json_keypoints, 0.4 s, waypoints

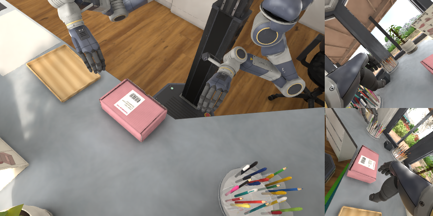R 520 -227 959, 1 9 -100, 18 98 9, 80, tips 15 -1 124, 21 94 125, 4 94 125, -13 95 122, -28 95 107. L 392 204 971, 69 19 -70, -71 -2 -71, 40, tips 15 -19 124, 21 -74 125, 4 -74 125, -12 -75 122, -27 -77 110. Base. Camera 807 282 1554, -45 -26 -86, -65 75 11
{"right": {"points": [518.4, -237.5, 1078.3, 510.7, -275.5, 954.3, 529.1, -178.1, 963.2], "thumb": [15.1, -0.5, 124.3], "index": [21.1, 94.0, 125.1], "middle": [3.6, 93.9, 125.1], "ring": [-12.7, 95.0, 121.9], "little": [-27.6, 95.2, 107.0]}, "left": {"points": [308.7, 180.8, 1054.4, 370.5, 203.2, 949.5, 413.0, 204.2, 992.1], "thumb": [14.6, -18.9, 124.4], "index": [20.9, -74.2, 125.3], "middle": [4.1, -74.0, 125.4], "ring": [-12.4, -75.2, 121.7], "little": [-27.0, -76.7, 109.6]}, "base": [0.0, 0.0, 0.000]}

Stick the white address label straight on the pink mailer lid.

{"done": true}
